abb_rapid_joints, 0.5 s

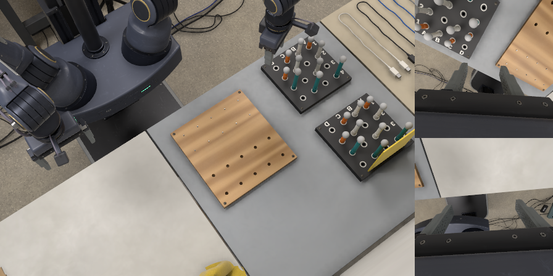R joints -11 4 4 94 -20 87 16, 384 -225 1060, 0 0 -100, 0 -100 0, 110. L joints 17 10 6 89 -21 78 18, 420 372 1001, 0 0 -100, 43 -90 0, 56. Torso joints 430. Base. Camera 939 -141 2063, -36 19 -92, 56 83 -5
T_ROB_R: MoveAbsJ [-10.6,4.2,3.8,94.1,-19.7,87.1,16.4], vmax, fine, tool0;
T_ROB_R: g_MoveTo 110.0;
T_ROB_L: MoveAbsJ [17.4,9.7,6.5,88.9,-21.5,78.0,18.2], vmax, fine, tool0;
T_ROB_L: g_MoveTo 56.2;
Set_torso [430.1];
Set_base [0.0,0.0,0.0];

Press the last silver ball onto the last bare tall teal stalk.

T_ROB_R: MoveAbsJ [-10.5,4.3,3.8,94.1,-19.7,87.1,16.3], vmax, fine, tool0;
T_ROB_L: MoveAbsJ [12.8,0.5,9.6,99.3,-20.6,79.6,25.9], vmax, fine, tool0;
T_ROB_L: g_MoveTo 109.8;
